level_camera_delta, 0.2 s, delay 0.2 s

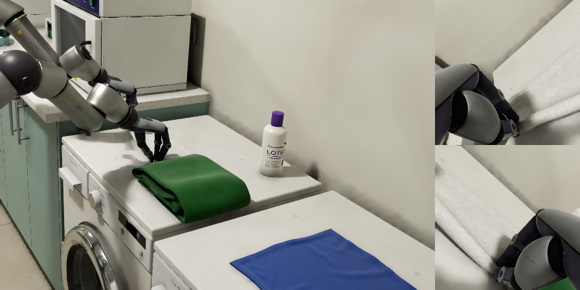R -122 663 1426, 22 98 4, 82 -21 54, 0, tips 16 42 137, 23 57 138, 6 56 138, -12 53 134. L -234 614 1605, 12 98 18, -81 20 -54, 0, tips 17 -43 138, 23 -58 139, 5 -57 139, -12 -53 134. Camera 684, 4 39 92, 100 -9 0

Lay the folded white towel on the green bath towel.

R500481500t506542477i498474487m500488493r500500500 L500500500t506456476i498528486m500515491r500500500
